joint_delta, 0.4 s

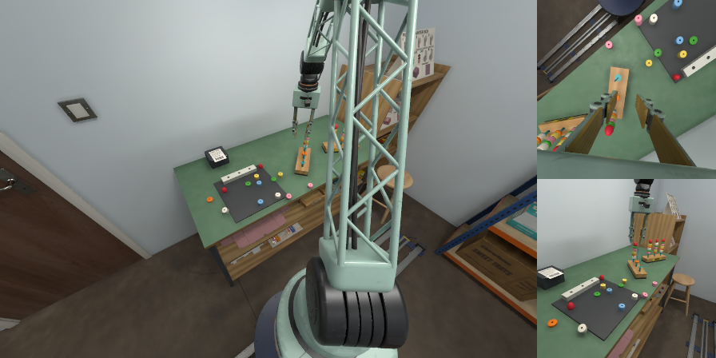R joints 34 36 98 0 45 11, 682 -447 247, 1 -1 -100, 71 70 0, 46. Torso joints 155. Camera 48 167 785, 59 -37 -72, -54 -84 0

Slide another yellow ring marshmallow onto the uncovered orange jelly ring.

R458499581503427539500
